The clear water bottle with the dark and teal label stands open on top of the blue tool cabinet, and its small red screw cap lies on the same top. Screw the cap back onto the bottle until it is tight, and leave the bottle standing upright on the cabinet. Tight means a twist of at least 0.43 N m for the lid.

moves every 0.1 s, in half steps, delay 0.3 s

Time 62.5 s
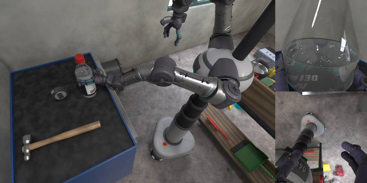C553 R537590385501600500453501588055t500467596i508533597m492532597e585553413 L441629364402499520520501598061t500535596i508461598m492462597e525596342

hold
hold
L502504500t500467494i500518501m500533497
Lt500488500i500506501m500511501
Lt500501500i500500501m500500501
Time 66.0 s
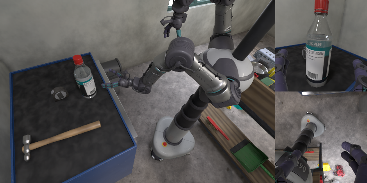C553 R537590385501600500453501588055t500467596i508533597m492532597e585553413 L469625358402499520520501598083t500550596i508450596m492451597e534575341

hold
hold
hold
hold
hold
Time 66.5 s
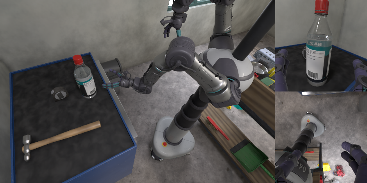C553 R537590385501600500453501588055t500467596i508533597m492532597e585553413 L470625358402499520520501598083t500550596i508450596m492451597e534575341

hold
hold
hold
hold
hold
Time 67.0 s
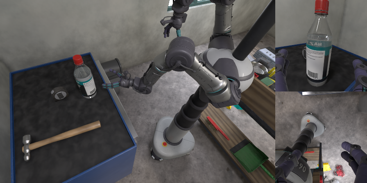C553 R537590385501600500453501588055t500467596i508533597m492532597e585553413 L470625358402499520520501598083t500550596i508450596m492451597e534575341

done
